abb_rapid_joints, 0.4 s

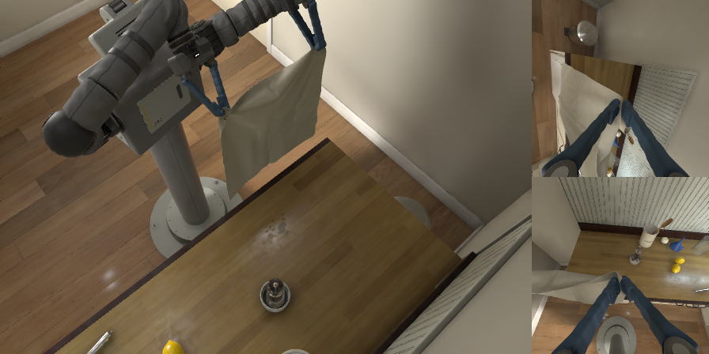R joints 141 16 -76 105 -131 140 29, 388 -11 488, 68 -9 -73, 4 -99 17, 2. L joints 123 62 -59 113 -134 138 -96, 433 311 488, 68 -10 -73, 72 -10 69, 2. Camera 892 -400 1315, -32 34 -88, 75 66 -1
T_ROB_R: MoveAbsJ [141.3,15.7,-76.2,104.6,-131.4,139.5,29.5], vmax, fine, tool0;
T_ROB_R: g_MoveTo 2.2;
T_ROB_L: MoveAbsJ [123.4,62.2,-59.1,113.3,-134.2,138.2,-96.2], vmax, fine, tool0;
T_ROB_L: g_MoveTo 2.3;

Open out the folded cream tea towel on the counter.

T_ROB_R: MoveAbsJ [125.9,16.4,-74.3,108.6,-130.4,139.7,46.0], vmax, fine, tool0;
T_ROB_R: g_MoveTo 4.3;
T_ROB_L: MoveAbsJ [114.5,63.3,-64.3,115.8,-131.5,137.4,-94.4], vmax, fine, tool0;
T_ROB_L: g_MoveTo 2.7;
